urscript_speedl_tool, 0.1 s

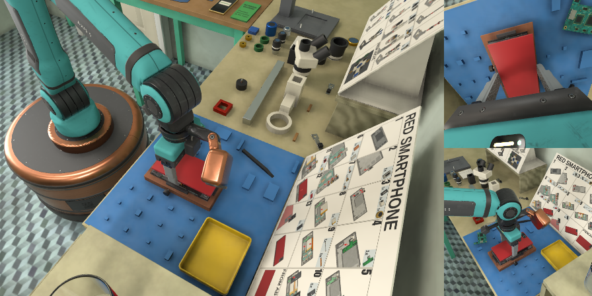R -82 585 395, 0 100 0, 46 0 89, 76. Camera 639, 2 80 61, 100 -2 0

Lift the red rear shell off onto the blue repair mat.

speedl(in_tool([-0.118, 0.121, -0.006, 0.00, 0.00, 0.00]), a=5)
rq_move(94)
